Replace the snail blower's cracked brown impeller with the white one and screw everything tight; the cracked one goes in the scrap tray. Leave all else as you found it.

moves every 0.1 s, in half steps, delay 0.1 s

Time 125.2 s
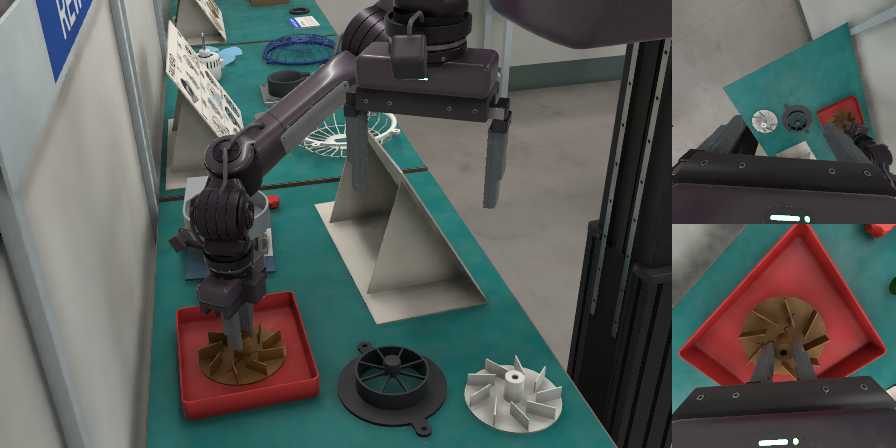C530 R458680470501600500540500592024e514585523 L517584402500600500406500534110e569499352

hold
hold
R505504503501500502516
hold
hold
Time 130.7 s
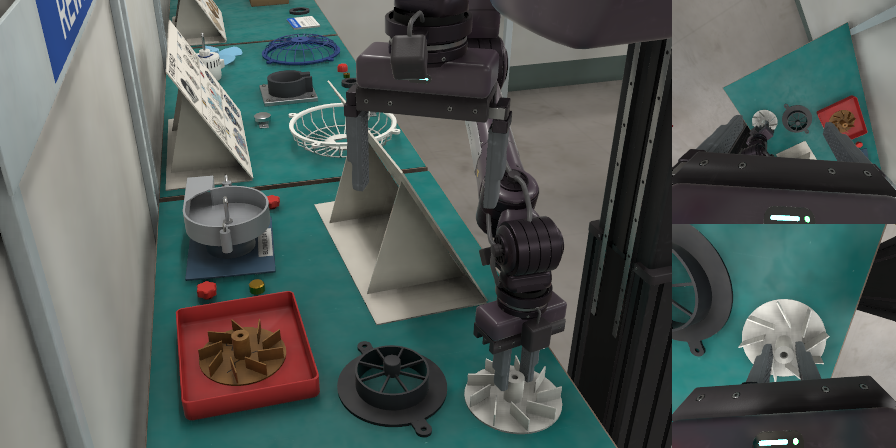C530 R554681444500600500592500539025e550597530 L517584402500600500406500534110e568499352

hold
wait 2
R501490504
R501478504
R499454504
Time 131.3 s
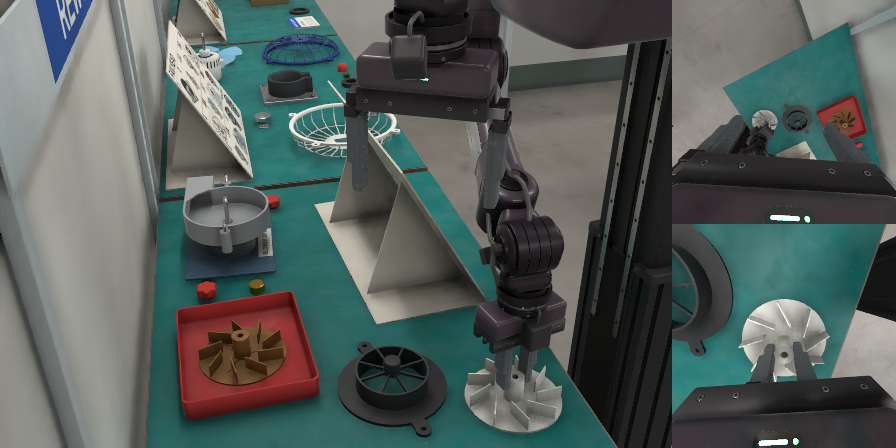C530 R554680444500600500592500539024e550597531 L517584402500600500406500534110e568499352

R495428506
R482408510
R466402519
R444416527
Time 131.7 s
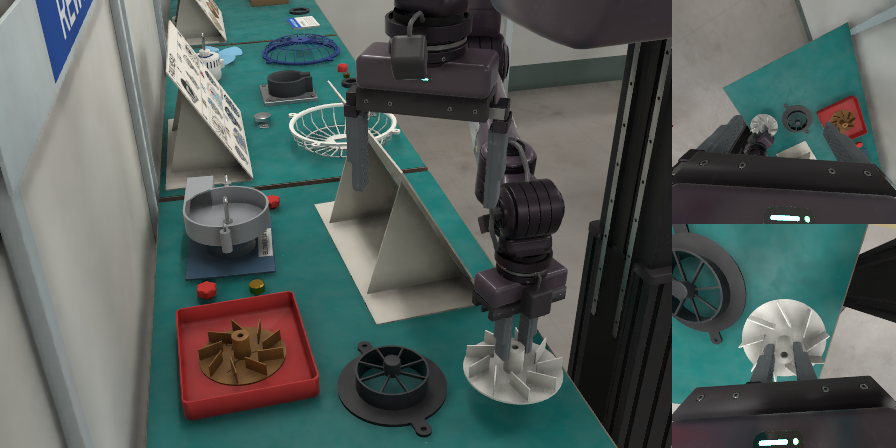C530 R551663446500600499592500539024e553597537 L517584402500600500406500534110e568499352

R424436533502502499500
R410462542
R401482546
R397494548
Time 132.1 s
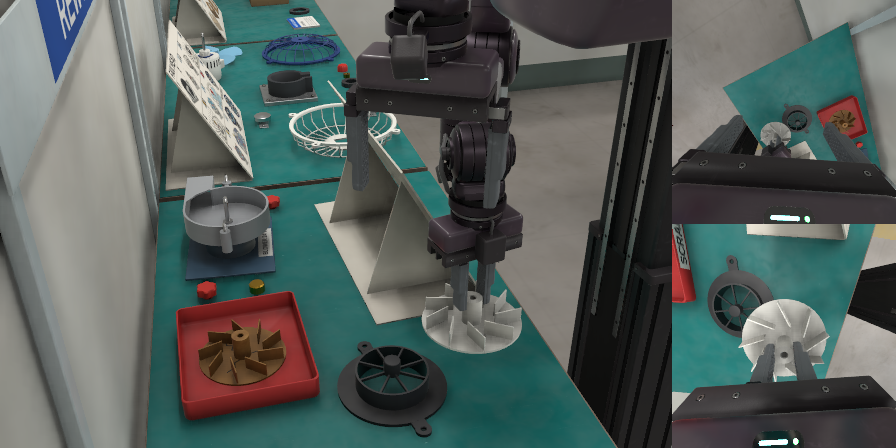C530 R533651453500600500592500539024e559596540 L517584402500600500406500534110e568499352

R394496544
R397500546
R399500547501502502500
R400500549
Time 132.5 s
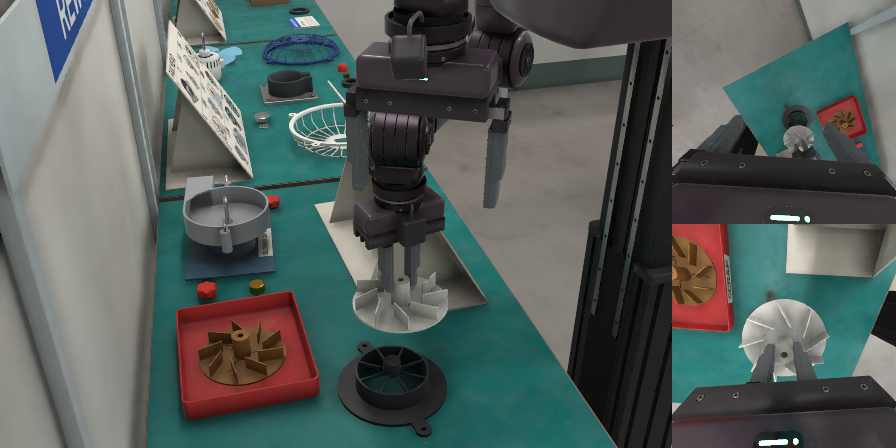C530 R510651463501600500592499538024e561596536 L517584402500600500406500534110e568499352

R400500551
R403498552
R406496555500502500500
R416498567
